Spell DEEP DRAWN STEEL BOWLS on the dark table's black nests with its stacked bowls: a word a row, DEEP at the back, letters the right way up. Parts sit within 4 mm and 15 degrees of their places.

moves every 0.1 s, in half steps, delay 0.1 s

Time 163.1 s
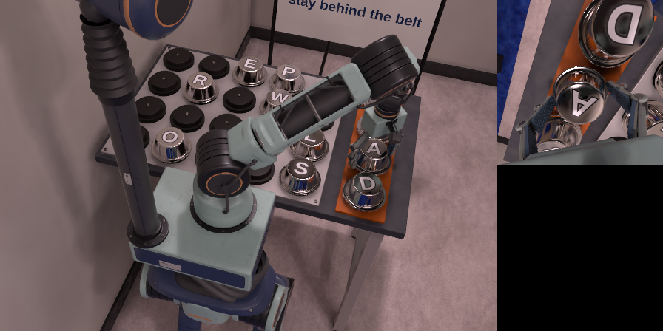C550 R598772487500600500408500460116e567643429

R500494500
R500484500
R500466500
R498448499e482476482
R500440500e481474482
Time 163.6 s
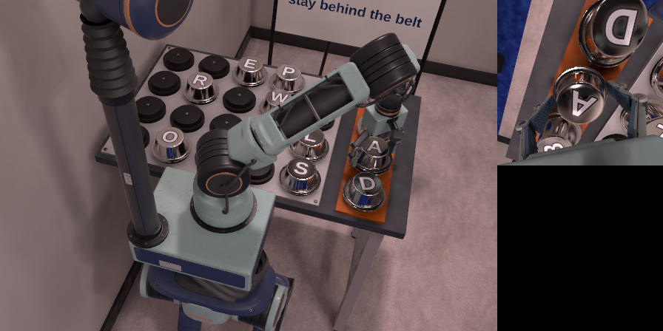C550 R598767487500600500408500460115e564640427

R500448500e483478487
R500466500
hold
hold
hold
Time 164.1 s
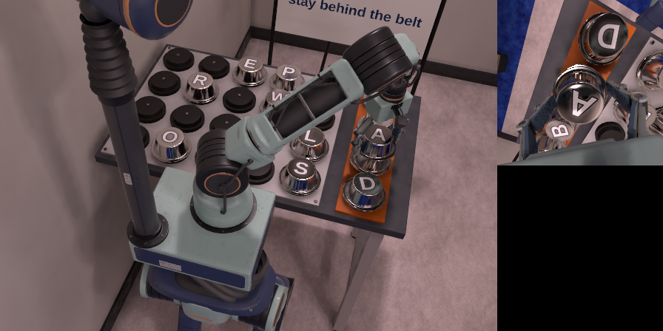C550 R598757487500600500408500460115e562636425

R500500500
R498500501
R487500509
R471500519
R445498538
R421498553500502500500
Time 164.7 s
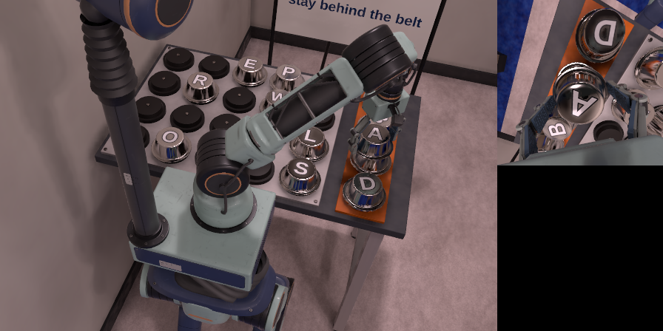C550 R593758490500600500408500460115e560635428

R401500566
R391500571e474488553
R388500575e473492555
R388500575e471496560
R388500575502502501500e469498562
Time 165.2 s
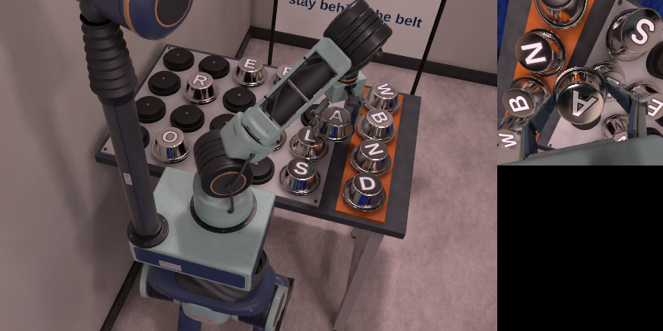C550 R566758508500600500408500461115e552632444

R388498575e468502564
R390498573
R390500573499502502500
R385500576
R388500575
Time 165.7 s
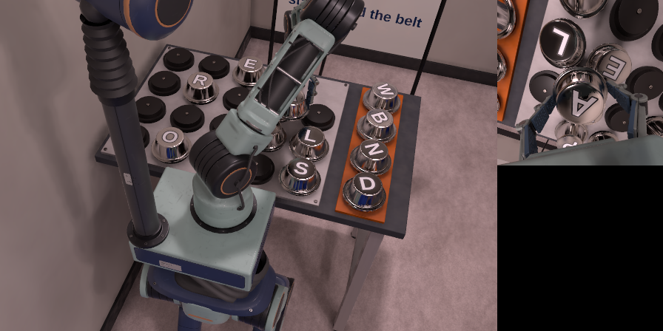C550 R535758528500600499407500463115e541634463

R390500573502500501500e459522565
R390504573e459530565
R409524560502502501500e464536564
R432544544
R463554524
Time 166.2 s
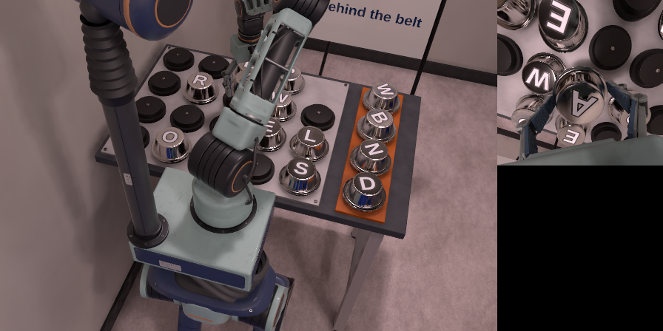C550 R507761546500600499407500464115e531642481

R489552507
R500542500
R502532499
R502522499
R502512501
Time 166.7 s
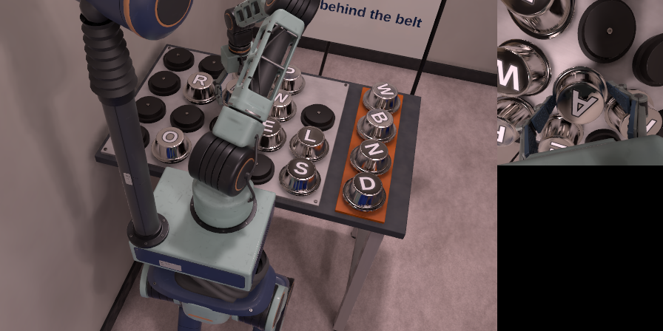C550 R504773548500600500407500464115e530648485

hold
R500502500
hold
hold
R500502500500500500510
hold
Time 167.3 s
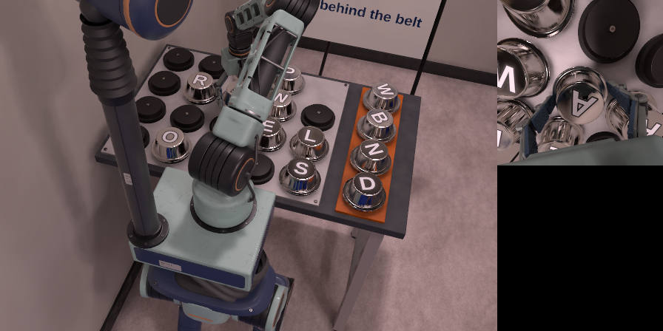C550 R504774548500600500407500464116e530648485

hold
hold
R500494500
R500486500
R501470498
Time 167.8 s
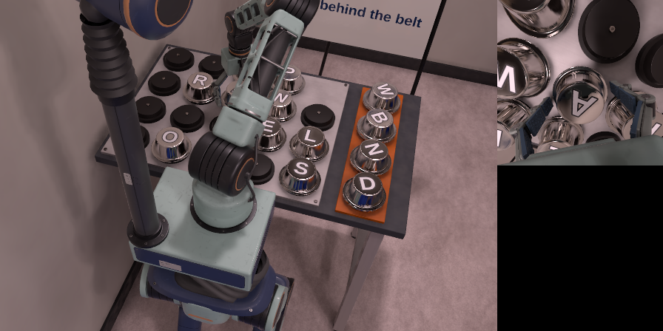C550 R504773548500600500407500464126e530647485

R502452499500504500500
R521444494500510500500
R553448483500514500500e523470459
R588458472500518500500e538474449
R610478467498520499500e544482451
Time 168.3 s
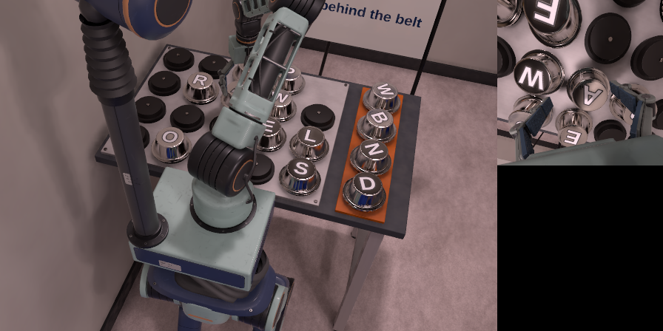C550 R515760545500600500404500474126e534639475

R617492464498522499500
R620500463500522500500
R622500462500522500500
R622500462500522500500
R620500463500522500500e543508463
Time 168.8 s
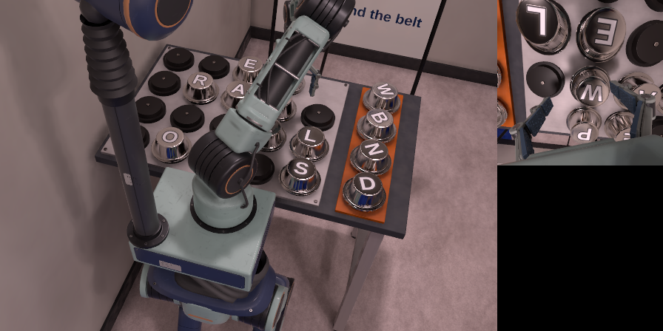C550 R548759535500600500400500494126e545637463

R620500461498522499500e545512463
R622500462498522499500
R620500463501522498500
R620500463501522498500
R622500462501522498500
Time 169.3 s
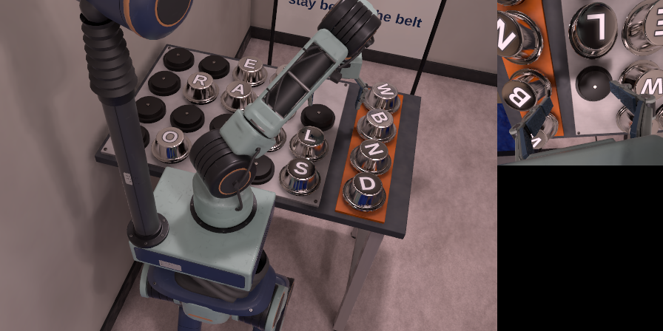C550 R580758525500600500401500515126e556641455

R617500464500520500500e538532478
R604500469500518500500e535532481
R581500474499516498500e524526489
R556500481499510498500
R532500491501506498500
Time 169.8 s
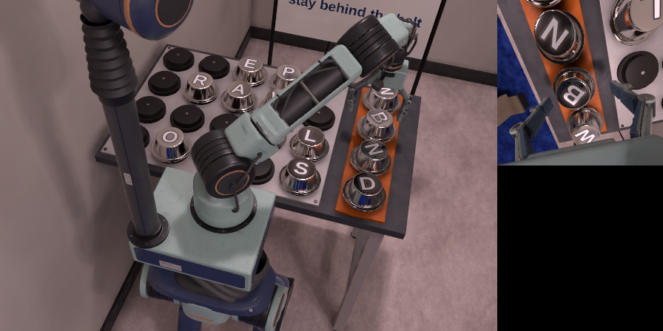C550 R606758517500600500405500530126e564649450

hold
R502500501
hold
hold
hold
R499534502
